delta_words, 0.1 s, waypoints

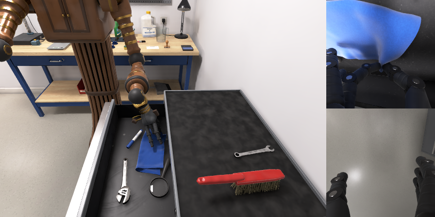R -686 393 394, 0 100 0, 100 0 6, 126, tips 0 -75 145, 23 74 147, 0 74 147, -23 74 147. L -8 664 610, 47 86 -19, 15 13 98, 1, tips 0 12 143, 23 -86 142, 0 -7 143, -23 -77 145. Camera 708, 1 63 77, 100 -2 0

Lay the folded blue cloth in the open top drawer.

R right 0 L right 6 up 15 near 12 tipnear 1 tipright 2 close 1t500493497i500501500m500508497r500500500
